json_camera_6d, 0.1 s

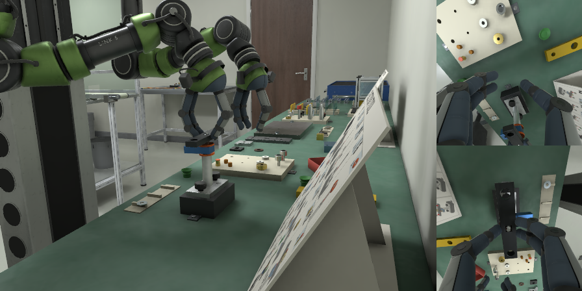R -27 -29 760, 0 97 25, -92 -10 37, 21, tips 0 -21 145, 12 18 146, -12 17 146. L 85 -54 893, 3 97 23, 60 16 -78, 37, tips 0 27 145, 12 -26 146, -12 -27 147. Base. Camera 313, -3 -97 -23
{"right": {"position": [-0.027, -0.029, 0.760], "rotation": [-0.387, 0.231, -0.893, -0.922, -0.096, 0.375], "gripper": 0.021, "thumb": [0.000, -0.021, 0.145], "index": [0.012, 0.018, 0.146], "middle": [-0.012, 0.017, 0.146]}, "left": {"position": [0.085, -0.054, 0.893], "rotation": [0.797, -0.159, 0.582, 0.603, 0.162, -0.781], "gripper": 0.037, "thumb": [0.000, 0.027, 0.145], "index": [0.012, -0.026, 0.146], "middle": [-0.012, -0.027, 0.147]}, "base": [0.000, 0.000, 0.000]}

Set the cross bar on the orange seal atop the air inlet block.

{"right": {"position": [-0.027, -0.025, 0.761], "rotation": [-0.387, 0.231, -0.893, -0.922, -0.095, 0.375], "gripper": 0.003, "thumb": [0.000, -0.007, 0.140], "index": [0.012, 0.008, 0.142], "middle": [-0.012, 0.005, 0.142]}, "left": {"position": [0.085, -0.054, 0.893], "rotation": [0.797, -0.159, 0.582, 0.603, 0.162, -0.781], "gripper": 0.038, "thumb": [0.000, 0.028, 0.145], "index": [0.012, -0.027, 0.146], "middle": [-0.012, -0.027, 0.147]}, "base": [0.000, 0.000, 0.000]}
